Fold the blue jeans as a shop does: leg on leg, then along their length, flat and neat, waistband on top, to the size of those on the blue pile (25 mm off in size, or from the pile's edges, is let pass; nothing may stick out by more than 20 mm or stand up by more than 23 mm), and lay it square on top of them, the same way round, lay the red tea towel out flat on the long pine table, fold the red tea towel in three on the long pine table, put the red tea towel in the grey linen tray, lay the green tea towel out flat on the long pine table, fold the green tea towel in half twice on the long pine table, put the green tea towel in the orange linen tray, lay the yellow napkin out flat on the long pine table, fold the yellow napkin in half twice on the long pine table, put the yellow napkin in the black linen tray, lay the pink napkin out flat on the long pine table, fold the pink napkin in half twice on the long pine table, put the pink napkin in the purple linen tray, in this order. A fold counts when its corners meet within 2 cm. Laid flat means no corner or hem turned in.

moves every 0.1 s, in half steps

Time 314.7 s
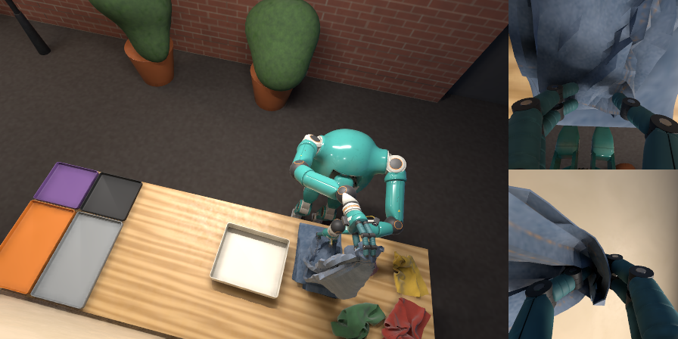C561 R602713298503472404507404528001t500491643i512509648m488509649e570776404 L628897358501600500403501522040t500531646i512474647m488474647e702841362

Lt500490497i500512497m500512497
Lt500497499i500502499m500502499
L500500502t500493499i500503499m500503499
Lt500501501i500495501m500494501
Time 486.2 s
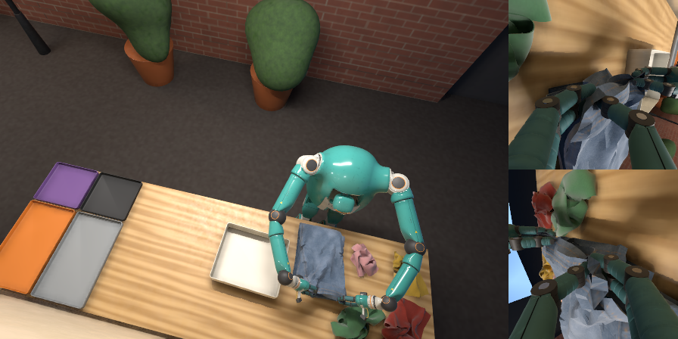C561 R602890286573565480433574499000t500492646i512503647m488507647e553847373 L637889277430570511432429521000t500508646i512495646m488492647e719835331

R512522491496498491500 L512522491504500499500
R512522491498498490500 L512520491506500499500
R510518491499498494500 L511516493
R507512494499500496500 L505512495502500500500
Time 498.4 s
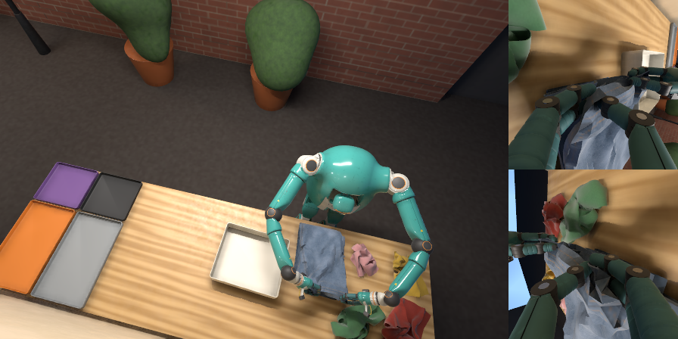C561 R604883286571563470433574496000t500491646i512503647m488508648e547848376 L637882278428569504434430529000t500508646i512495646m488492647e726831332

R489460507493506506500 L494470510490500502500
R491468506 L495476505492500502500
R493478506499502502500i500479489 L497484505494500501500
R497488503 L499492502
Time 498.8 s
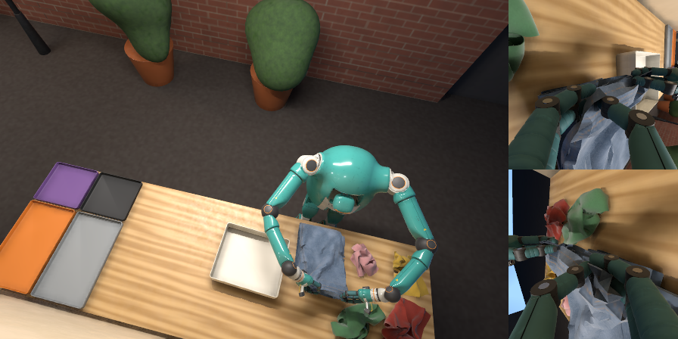C561 R603877287568564466430572496000t500491646i512503647m488508648e543844379 L636877280427569500435431533000t500508646i512495646m488492647e730829333

R498494500498500500500 L500496500
hold
hold
hold
R501492506498500500500 L501490504496500501500
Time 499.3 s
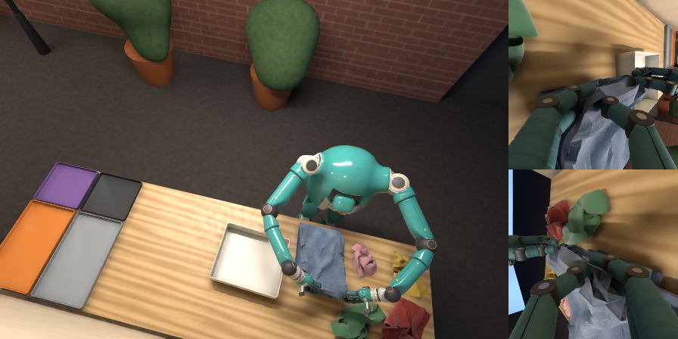C561 R602877287568564465430572495000t500491646i512503647m488508648e542844379 L636877279427568500435431533000t500508646i512495646m488492647e730828333

R502480510494500501500 L500480510492500502500
R502466516491502504500 L502466516488500503500
R503456522487502505500 L501456522484500504500
R505444530481500507500 L503444528481500505500e543456515
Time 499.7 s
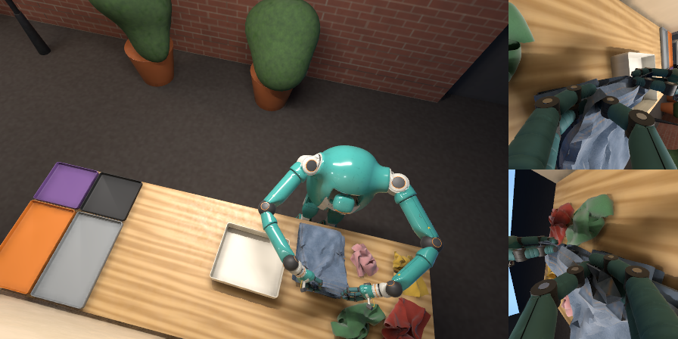C561 R603870290566563460428569491000t500491646i512503647m488508648e537842383 L636870282426567494437433538000t500508646i512495646m488492647e736824334

R504436534479500507500 L505438530477500506500
R504432534477502507500 L505434530475500506500
R503434532477502507500 L503436532477500506500
R505432532477500507500 L503434530477502506500
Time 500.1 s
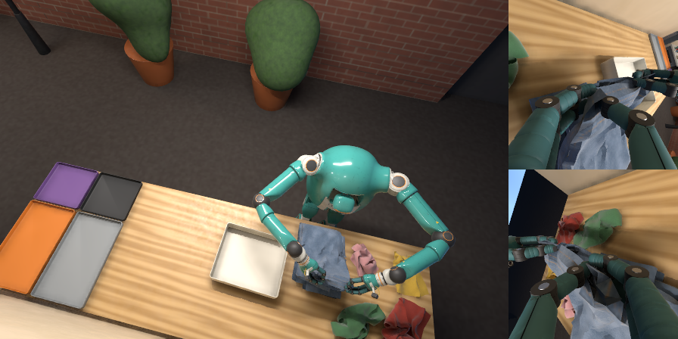C561 R604856297562559449424562480000t500491646i512503646m488508648e530836390 L637856289423562482439439550000t500508646i512495646m488492647e745814338

R507430531479500507500 L504434528475502506500
R509430529479500507500 L506434525475500506500
R508432527477500507500 L506432525477500507500
R508432527479500505500 L508430525479500507500
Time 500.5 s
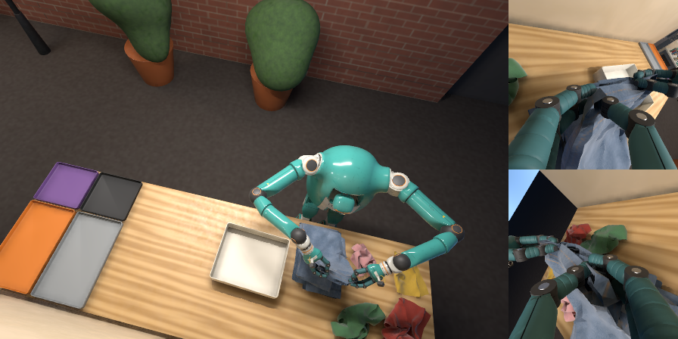C561 R605841303559553439421554471000t500491646i512502646m488507648e525829395 L638842294421554471442446561000t500508646i512495646m488492647e752806343

R509432529481500505500 L508428527479500505500e525460527
R508432527481500505500 L509428529481500505500e522460526
R508430527481500505500 L507432529481500505500e521468526
R506430527482500504500 L507436529481502505500
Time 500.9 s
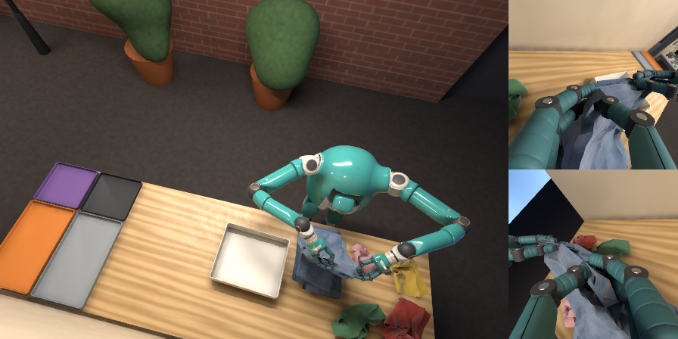C561 R607827309557546432419546464000t500491646i512502646m488507648e523823398 L640827300419546464443454568000t500508646i512495646m488492647e757798349

R506418527479500505500 L507422531479502505500
R506432525481500505500 L505430530482500504500
R505430521481500505500 L502426524482500504500
R503428522481500505500 L501426522481500505500
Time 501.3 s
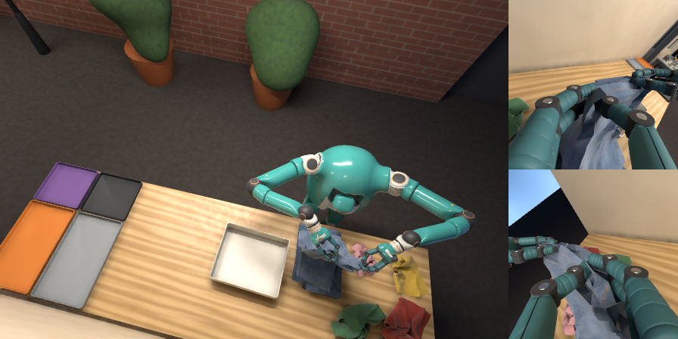C561 R608810314555537425417537458000t500491646i512502646m488507648e522817401 L641810306417537458445463575000t500507646i512495646m488492647e760793354

R503428522481500505500 L505430519481500505500
R505428519481498505500 L504430518481500505500
R503430514481498505500 L504430509481500505500e506480515
R499432506482500504500 L503432503481500505500e501478512
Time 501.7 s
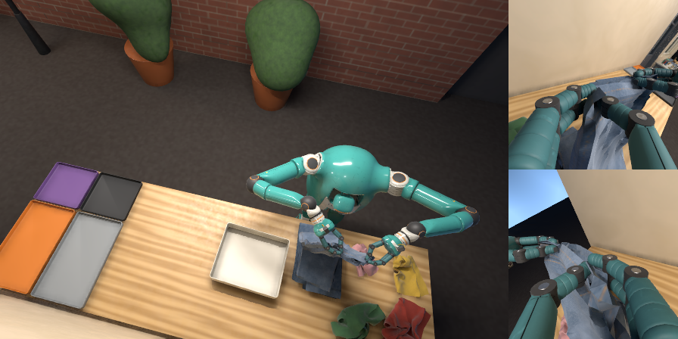C561 R609794318555527421417528452000t500491646i512502646m488507647e521812402 L642795310416528453446472580000t500507646i512496646m488492647e762789357

R497432503484500504500e504472499 L500432502482500504500
R498428500486500503500 L500430498486500503500
R500418500484500502500 L500420498487500505500
R501428494486500503500 L499428496487500505500
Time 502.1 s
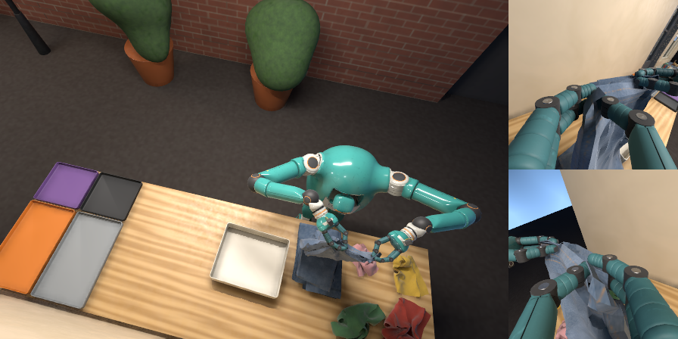C561 R609778319554520418416520450000t500491646i512501646m488507647e523806401 L642779309416520450447480582000t500507646i512496646m488492647e761785358

R499430494486500503500 L500426498486500503500
R497428497486500503500 L498426499486500503500
R496428499488500501500 L498428499486500503500
R498428499488500501500 L500428498486500503500
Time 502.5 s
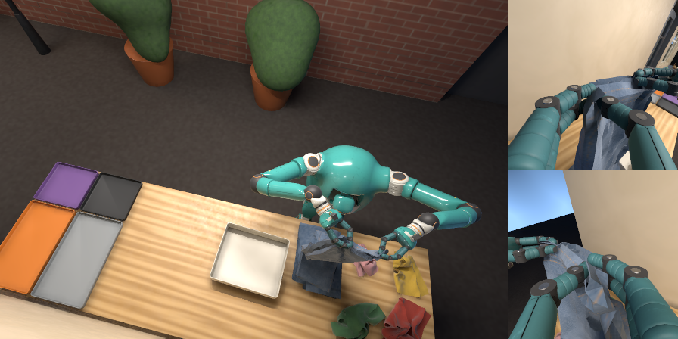C561 R608763318554513417416513448000t500491646i512501646m488507647e526800398 L641763309415513449447487584000t500507646i512496646m488492647e758782358

R499428496486500503500 L501426496486500503500
R500428492486500503500 L500426492488500503500e481478498
R502426489488502503500 L497424488488500503500
R499418488490502502500 L498420484490500502500
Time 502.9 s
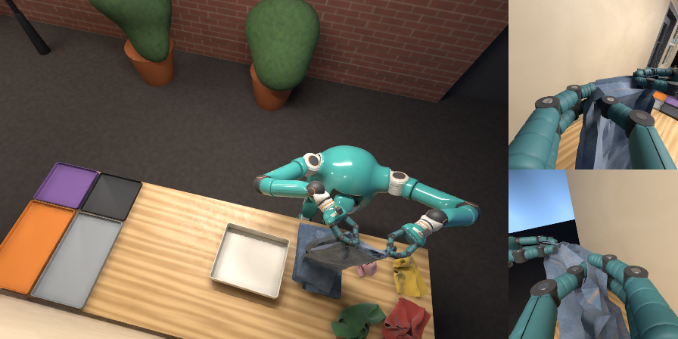C561 R608747316553507416415507447000t500491646i512501646m488507647e531795393 L641747307415507448447494585000t500507646i512496646m488492647e754778357

R496410484490500502500 L500414482493500504500
R496414474492500502500 L497416478493500504500
R496422466492500502500 L493426471492498502500
R493440461492500500500 L494446465492498502500
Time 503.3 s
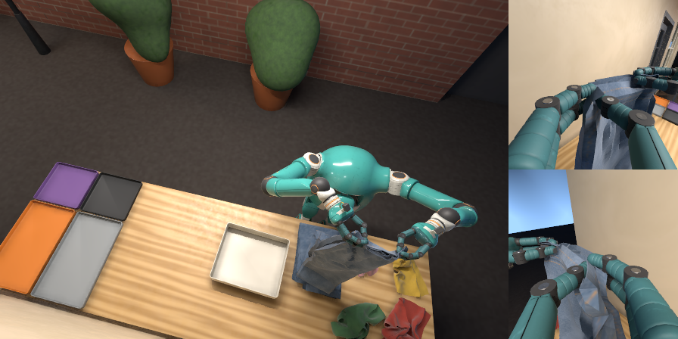C561 R607729310553503415415502447000t500491646i512501646m488507647e539786388 L640729302415502447447498585000t500507646i512496646m488492647e745774354

R488464458494502499500 L493466461492500502500
R487488452496502499500 L491490453
R488502447 L487506446499500502500
R487516444 L486518442
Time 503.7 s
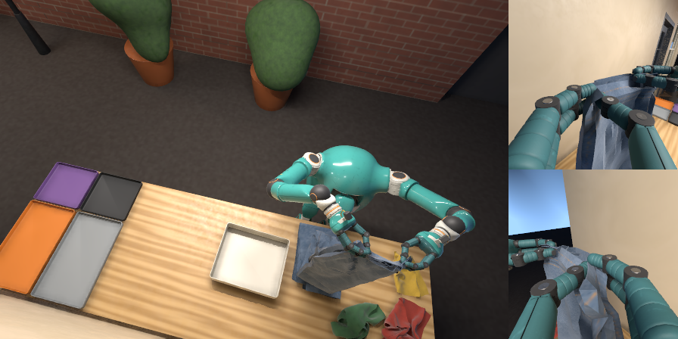C561 R605725300553500415415501447000t500491646i512501646m488507647e544785383 L638726292415500448448500585000t500507646i512496646m488492647e738774349

R487520446 L487522444
R490522457 L490520457
R494518473 L492516473
R495508487 L495506489
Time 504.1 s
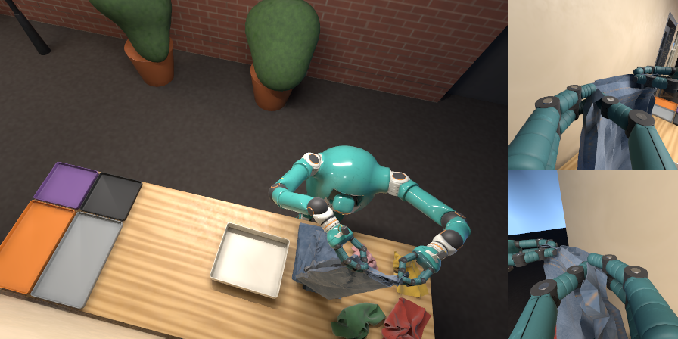C561 R602729290553500415415501447000t500491646i512501646m488507647e546788379 L635730282415500448448500585000t500507646i512496646m488492647e733778345

Le499494504
R500500502
hold
hold
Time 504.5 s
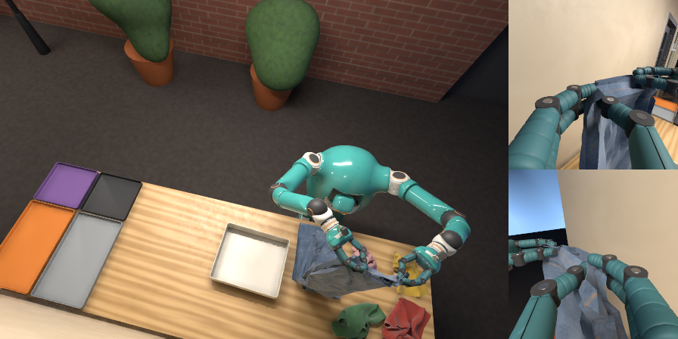C561 R602729290553500415415501447000t500491646i512501646m488507647e547788380 L635730282415499447447500585000t500507646i512496646m488492647e733777346

L500502498
hold
hold
hold
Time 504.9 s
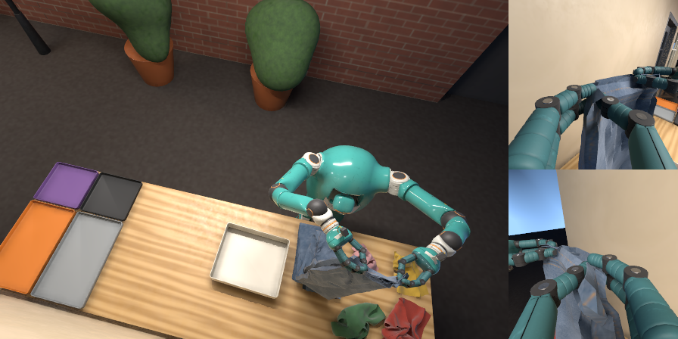C561 R602729290553500415415501447000t500491646i512501646m488507647e547788380 L635731282415500447447500585000t500507646i512496646m488492647e733777346

hold
hold
hold
hold
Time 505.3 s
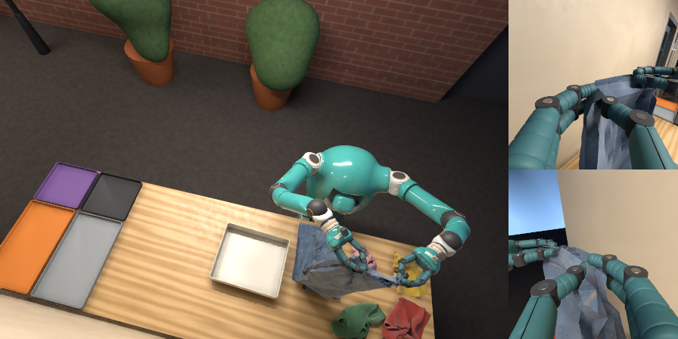C561 R602729290553500415415501447000t500491646i512501646m488507647e547788380 L635731282415500447447500585000t500507646i512496646m488492647e733777346

hold
hold
hold
hold
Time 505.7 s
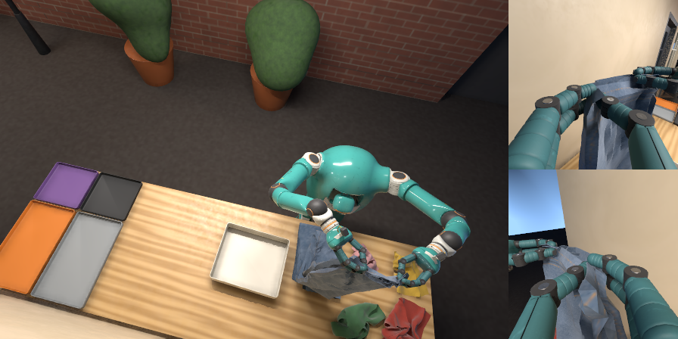C561 R602729290553500415415501447000t500491646i512501646m488507647e547788380 L635731282415500447447500585000t500507646i512496646m488492647e733777346

hold
hold
hold
hold
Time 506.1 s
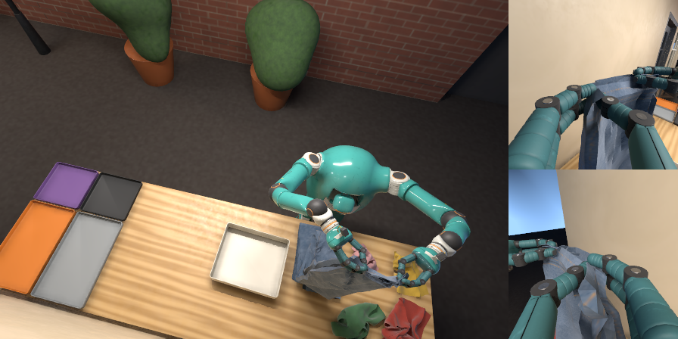C561 R602729290553500415415501447000t500491646i512501646m488507647e547788380 L635731282415500447447500585000t500507646i512496646m488492647e733777346

hold
hold
hold
hold
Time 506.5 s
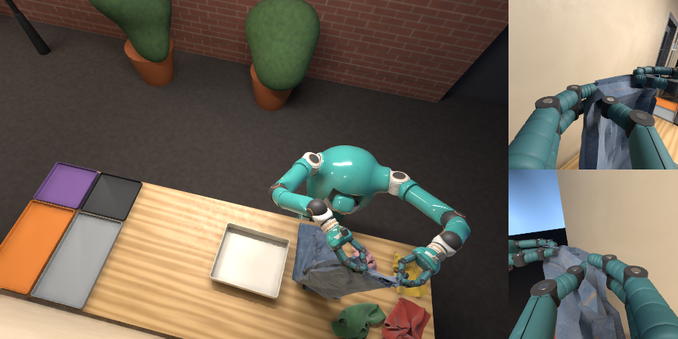C561 R602729290553500415415501447000t500491646i512501646m488507647e547788380 L635731282415500447447500585000t500507646i512496646m488492647e733777346

hold
hold
hold
hold
